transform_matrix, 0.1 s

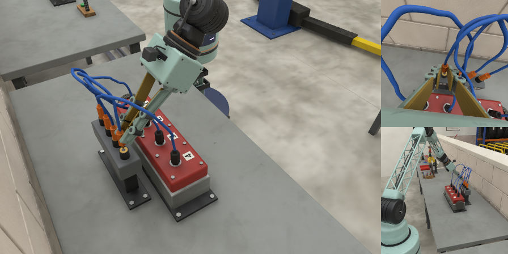R 781 -688 250, 0 -66 -75, -100 0 0, 18. Camera 1327 -845 798, -61 38 -70, 53 85 0
matrix: 0.005 -1.000 0.001 0.781 -0.753 -0.004 -0.658 -0.688 0.658 0.002 -0.753 0.250; gripper: 0.018

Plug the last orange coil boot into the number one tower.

matrix: 0.005 -1.000 0.002 0.779 -0.754 -0.005 -0.657 -0.688 0.657 0.002 -0.754 0.246; gripper: 0.000
